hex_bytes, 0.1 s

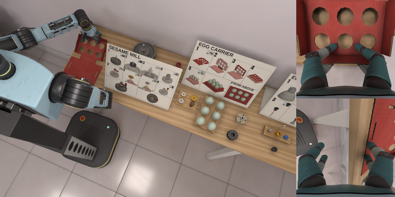R -462 1257 502, 23 81 55, 31 -59 74, 100, tips 18 -58 131, 19 59 131, -19 59 131, -19 -57 131. L -347 1164 810, 4 99 11, -94 0 35, 40, tips 19 28 131, 19 -28 131, -19 -28 131, -19 28 131. Base. Camera 1235, 0 95 33, 100 0 0

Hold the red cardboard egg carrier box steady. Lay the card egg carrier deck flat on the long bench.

8008008008008008003B780080080080080080080080080080080080080080180A800800800A15800800800800800800800800800800800800800800800
